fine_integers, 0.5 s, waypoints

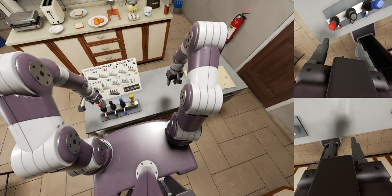R 393 -308 1076, 0 1 -100, 1 -100 -1, 40. L 359 196 1092, 1 -1 -100, -55 -83 0, 70. Base. Camera 4 -18 1713, 45 -13 -89, -27 -96 0
39348,-30777,107642,-31352,-99,30,4005,35889,19621,109236,29992,-9077,163,7012,0,0,0

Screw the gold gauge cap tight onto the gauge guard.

39357,-30775,107641,-31361,-99,30,4005,34760,24926,109524,31197,-3748,92,7012,-6,16,0
